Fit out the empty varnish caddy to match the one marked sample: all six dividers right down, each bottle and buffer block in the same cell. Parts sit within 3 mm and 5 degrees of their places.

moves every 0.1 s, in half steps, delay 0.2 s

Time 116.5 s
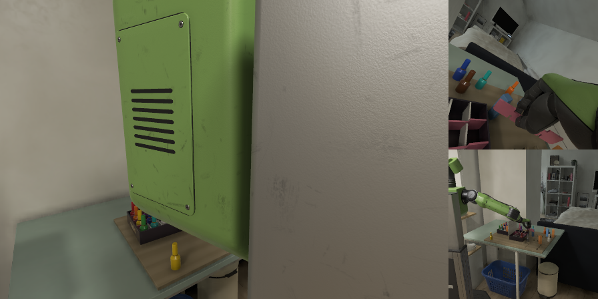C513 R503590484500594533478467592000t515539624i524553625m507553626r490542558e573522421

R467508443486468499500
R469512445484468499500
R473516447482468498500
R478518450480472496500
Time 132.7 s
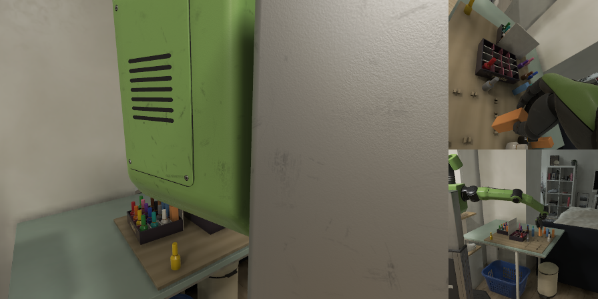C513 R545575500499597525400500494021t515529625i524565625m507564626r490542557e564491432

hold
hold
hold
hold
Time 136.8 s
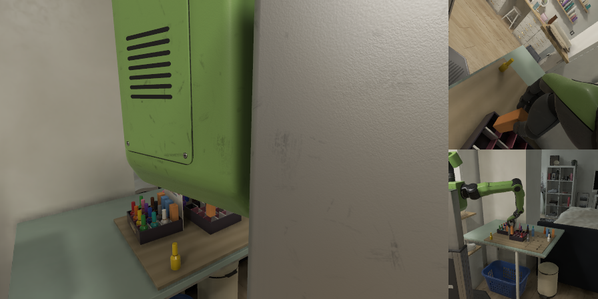C513 R489585451485597517427501432021t515529625i524565625m506564625r490543556e545476441

R498526500e500528500
R498540500e500540500
R500544502e500544500
R500540502e500542500
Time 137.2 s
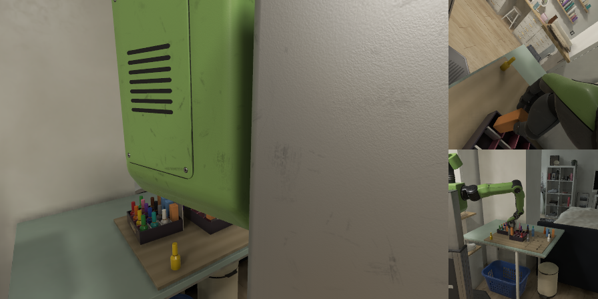C513 R489590451484597517427500432021t515529625i524565625m506564625r490543556e545482441

R498528500e500528500
hold
hold
hold
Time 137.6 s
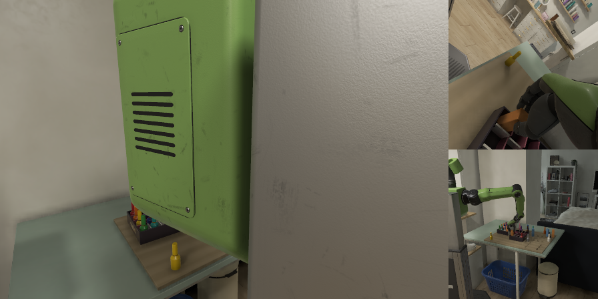C513 R489596452484597517427500432021t515529625i524565625m506564625r490543556e545488441

hold
hold
R502500498500500504500
R504500496501500506500
R502502496
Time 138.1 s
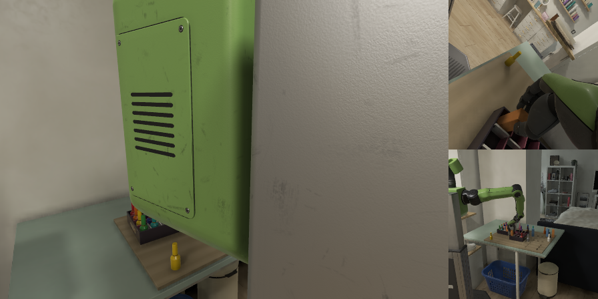C513 R489596451484597517427500432021t515529625i524565625m506564625r490543556e546488440

R500504496502500502500
hold
Rt502512497m500492497
hold
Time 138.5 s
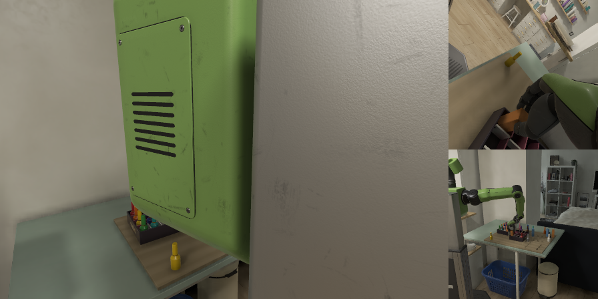C513 R489596451481596518427499432021t514529625i524565625m506564625r490543556e548489440

R502502500
R500500500
hold
hold
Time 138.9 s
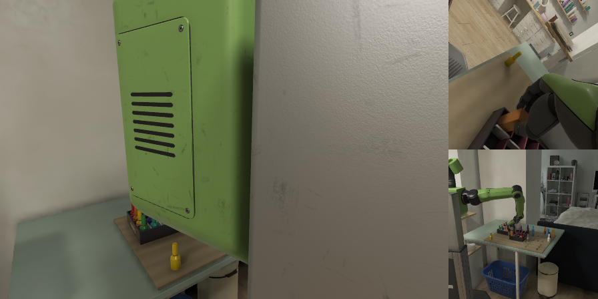C513 R489596451481596518427499432021t515529625i524564625m506564625r490543556e548489440

hold
R500500500
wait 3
Rt502511497
Rt501505499i500498500m500496499
Rt499500500i500501500m500501500
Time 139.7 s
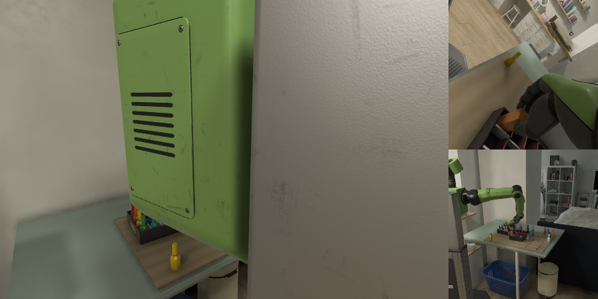C513 R489596451481596518427499432021t515529625i524565625m506564625r490543556e547489440

Rt500498500i500502500m500502500
Rt500497500i500503500m500503500
Rt500496500i500504500m500504500
Rt500494500i500506500m500506500r500499503
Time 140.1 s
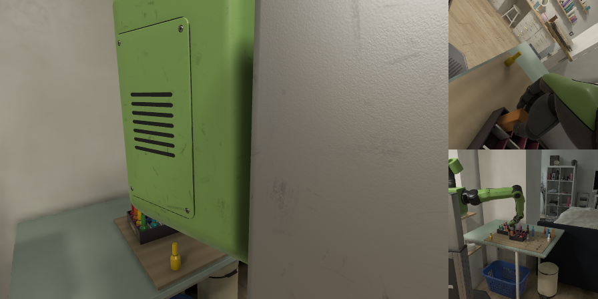C513 R489596451481596518427499432025t515526625i524567625m506566625r490543556e547489440

Rt500496500i500504500r500498506
Rr500497507
Rr500498506
Rr500499504
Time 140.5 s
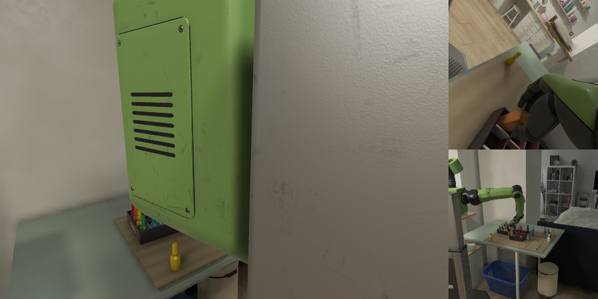C513 R489596451481596518427499432036t515522625i524572625m506572625r490540562e548489440

R500496500498500502500r500500503
R502490500492502503500
R502484502488502505500
R502480502488502505500
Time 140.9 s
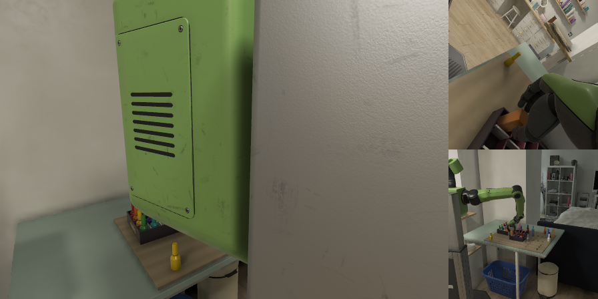C513 R489595451480597516427496432036t515521625i524572625m506572625r490540566e548489440

R498476502487502507500
R494470503487500507500
R490466503489498507500t500497500i500503500m500503500
R488466503491498507500
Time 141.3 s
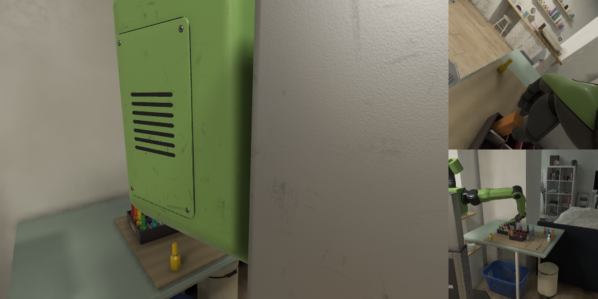C513 R488589451475597505427485434036t515521625i524572625m506572625r490540566e550490439

R488466501491498507500i500503500
R488464501491498507500
R488464501493498507500
R488464501493496507500
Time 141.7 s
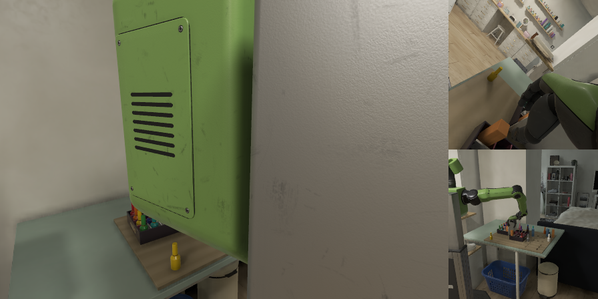C513 R486582452470595499429477434042t514519625i524575625m506575625r490540566e551488439

R488464501493496507500
R488464501493496507500
R488466501495494508500
R488466499495494508500
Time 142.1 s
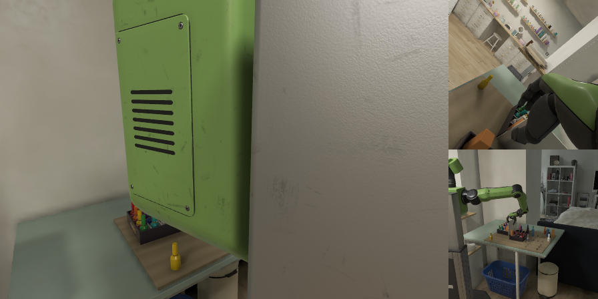C513 R483574452465593494432470433042t514519625i524575625m506575625r490540566e552487438

R488464499495496508500
R490464501495496508500
R490464499495494508500
R490464499495494508500
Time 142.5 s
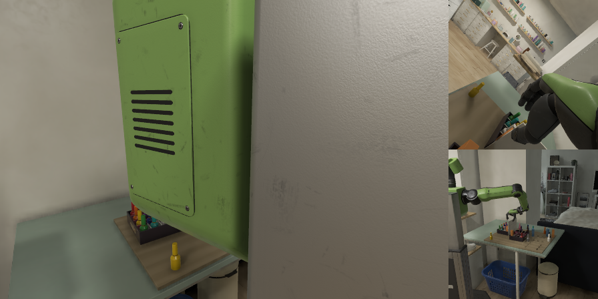C513 R480566452460591490436464432042t514519625i524575625m506575625r490540566e552485438

R490464499497496506500
R492462497497496506500
R492462495497494506500
R492464495497494508500
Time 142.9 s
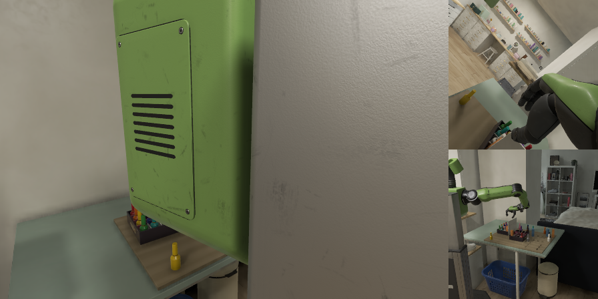C513 R478557451456588485442459430042t514519625i524575625m506575625r490540566e553484437

R492464497497494508500
R494464497497494506500
R494464495497494506500
R492464495497494506500
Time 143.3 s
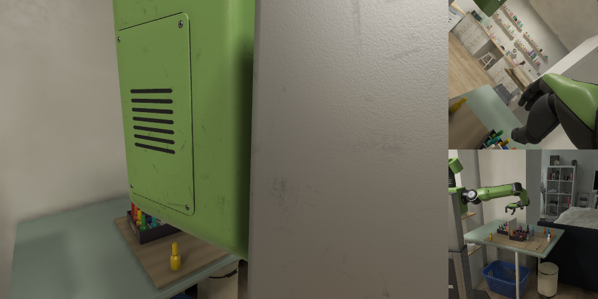C513 R476550451453586482446456428042t514519625i524575625m506575625r490540566e554482436

R495462493497494506500
R497462494497494506500
R497464494497494506500
R497464494497494506500
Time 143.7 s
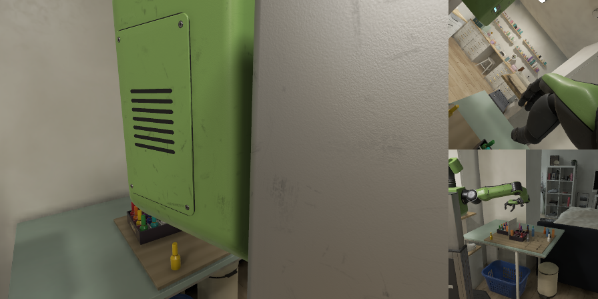C513 R475540449449584479452452427042t514519625i524575625m506575625r490540566e554480436

R497462492499492508500
R499462492499492508500
R499462492497494506500
R501464490497494506500
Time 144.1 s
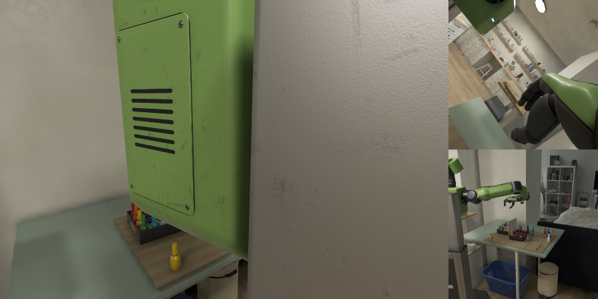C513 R474533448447581476458450425042t514519625i524575625m506575625r490540566e556479435

R501464490499492506500
R503464490499492506500
R503464490499492506500
R503466488499492506500
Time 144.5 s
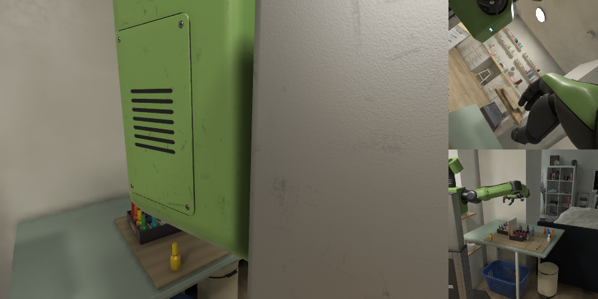C513 R475525446445579472464448423042t514519625i524575625m506575625r490540566e557478434

R503466488500492504500
R505464486500492504500
R505464486499492506500
R505466484499492506500
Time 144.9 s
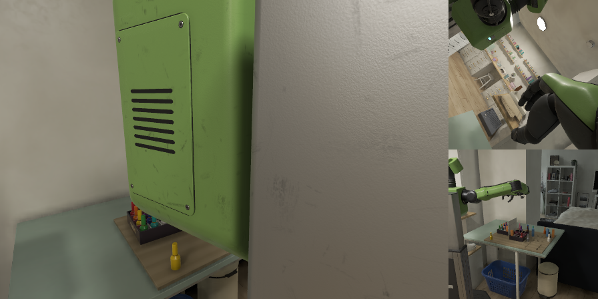C513 R476516443443576469471446421042t514519625i524575625m506575625r490540566e558477433

R507466485499492506500
R507466485499492506500
R507468485500492504500
R510468483500492504500
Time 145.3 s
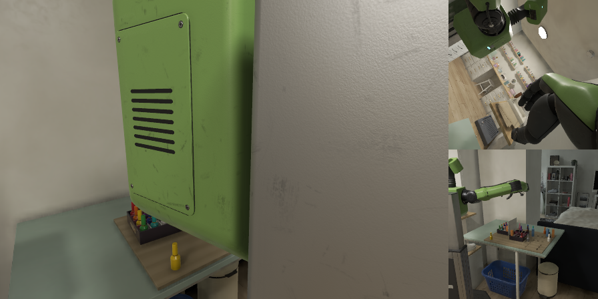C513 R477509440442574466478445419042t514519625i524575625m506575625r490540566e560476432

R512468483499492506500
R512468483499492506500
R512468481502492504500
R514470479502490504500
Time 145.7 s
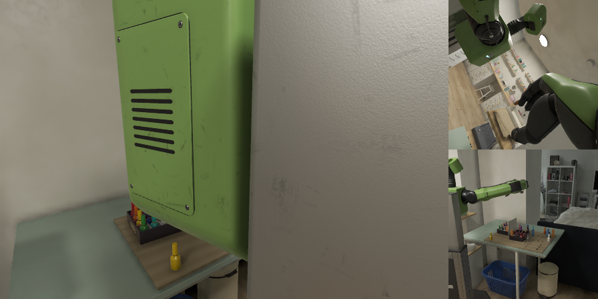C513 R479502436442572462485445418042t514519625i524575625m506575625r490540566e562477431

R514470479502490504500
R514472481502492504500
R516472481502492504500
R518474479502490504500
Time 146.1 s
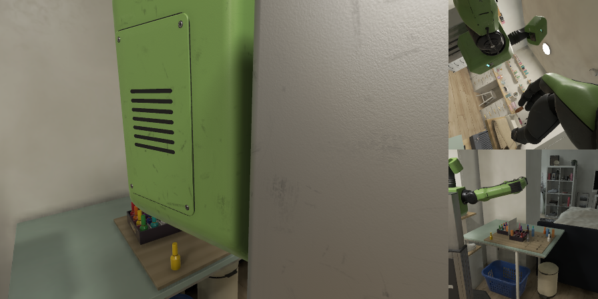C513 R482494431442571459493446416042t514519625i524575625m506575625r490540566e564477430

R518474479502490504500
R518474479504490504500
R518476478504490504500
R518478476504490504500
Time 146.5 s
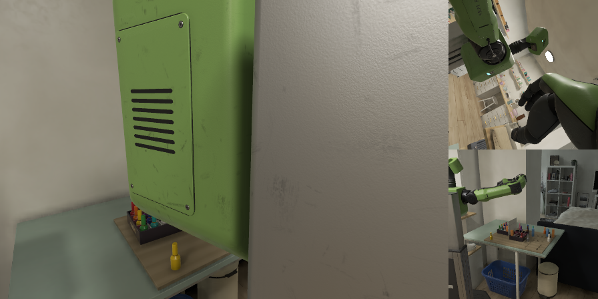C513 R486489428443570456500447415042t514519625i524575625m506575625r490540566e565478429

R520478476504490502500
R522476478504490502500
R522478478504490502500
R520480476504490502500
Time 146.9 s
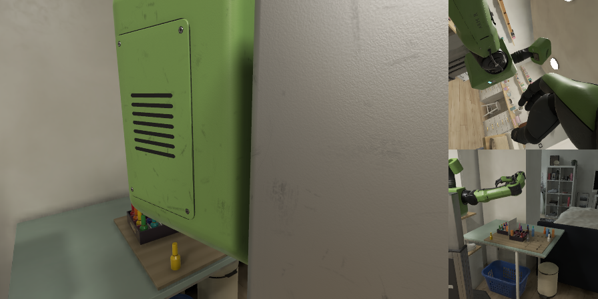C513 R490484423445570455508450414042t514519625i524575625m506575625r490540566e567480428

R522480476506490503500
R522482476506490503500
R522484476506490503500
R524486476506490503500
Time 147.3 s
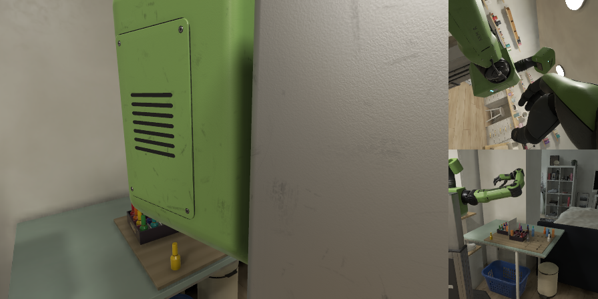C513 R495479417447571454516455412042t514519625i524575625m506575625r490540566e569482427

R524486476508490501500
R522488478508490501500
R522488478508492501500
R522490478510492501500
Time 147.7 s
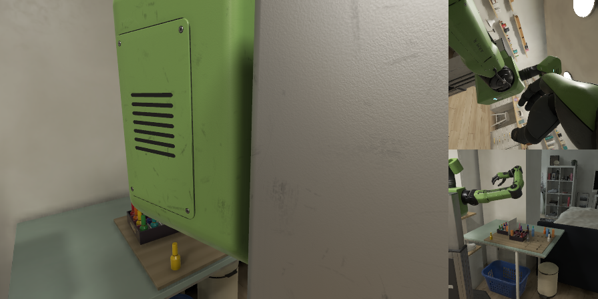C513 R501476412450573454523460411042t514519625i524575625m506575625r490540566e569484427

R522492480510492501500
R522492480510492501500
R522494480510492499500
R520496480510494499500
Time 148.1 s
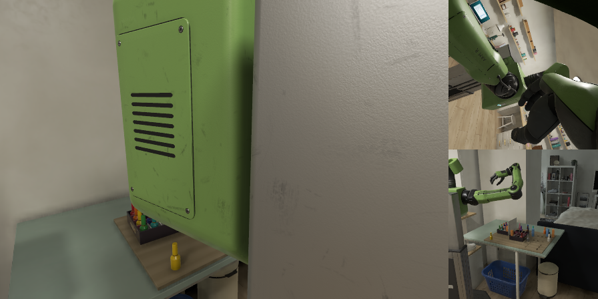C513 R506474408452577458528468410042t514519625i524575625m506575625r490540566e570486427

R513496485506496501500
R505498492502498500500
hold
hold
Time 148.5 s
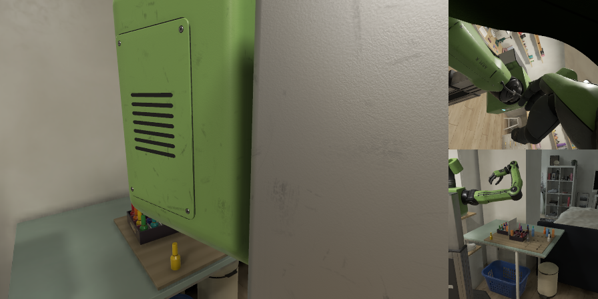C513 R509473405453579460531472409042t514519625i524575625m506575625r490540566e570487427

R500500500
hold
R502500498502500500500
R509498491506498501500
